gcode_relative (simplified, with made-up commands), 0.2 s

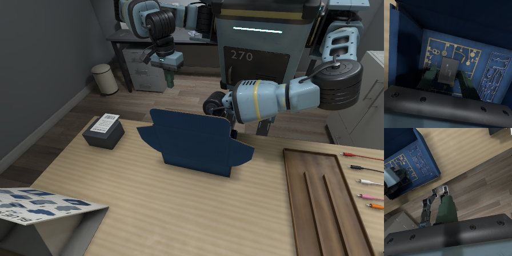R 378 -239 232, 0 0 -100, 0 -100 0, 0. L 459 -22 27, 15 3 -99, 21 -98 0, 49. Base. Camera 877 153 602, -61 -38 -70, -48 88 -7

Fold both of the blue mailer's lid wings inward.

T1 G91 G1 X0.0 Y0.0 Z0.0 A0.0 B0.0 C0.0 S0.4
T2 G91 G1 X0.7 Y-0.5 Z23.9
